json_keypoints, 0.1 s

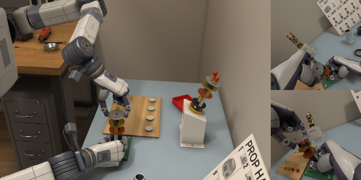R 539 -107 864, 5 93 -36, 99 -1 12, 7, tips 22 31 124, 17 63 125, 6 43 72, -10 40 64, -21 39 58. L 539 -99 961, 3 0 -100, -100 2 -3, 29, tips 16 -17 124, 15 -76 126, 6 -45 63, -10 -43 56, -22 -42 51. Base. Camera 677 -840 1475, -9 86 -50, 99 11 1
{"right": {"points": [532.9, -218.6, 906.8, 525.6, -106.5, 862.5, 552.8, -106.7, 865.7], "thumb": [22.2, 30.8, 123.7], "index": [16.9, 62.9, 125.0], "middle": [5.8, 43.4, 72.1], "ring": [-10.1, 40.0, 64.5], "little": [-21.1, 38.9, 58.2]}, "left": {"points": [536.1, -99.6, 1081.1, 514.9, -99.1, 960.5, 563.7, -99.8, 961.8], "thumb": [16.0, -16.6, 124.0], "index": [15.4, -76.1, 125.7], "middle": [6.1, -44.7, 62.9], "ring": [-10.5, -43.1, 55.5], "little": [-21.9, -41.5, 50.7]}, "base": [0.0, 0.0, 0.000]}

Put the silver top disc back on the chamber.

{"right": {"points": [533.4, -217.6, 895.6, 524.5, -106.3, 849.5, 552.6, -106.4, 852.4], "thumb": [14.8, 29.6, 123.9], "index": [15.0, 63.4, 125.1], "middle": [6.2, 43.4, 71.9], "ring": [-10.3, 40.2, 64.3], "little": [-21.0, 39.3, 57.6]}, "left": {"points": [538.3, -100.2, 1073.9, 524.4, -99.9, 953.5, 558.0, -100.4, 954.4], "thumb": [17.0, -31.4, 121.3], "index": [16.8, -61.0, 123.2], "middle": [6.1, -44.5, 63.5], "ring": [-10.3, -42.9, 55.6], "little": [-21.5, -41.5, 50.7]}, "base": [-0.1, 0.0, 0.000]}
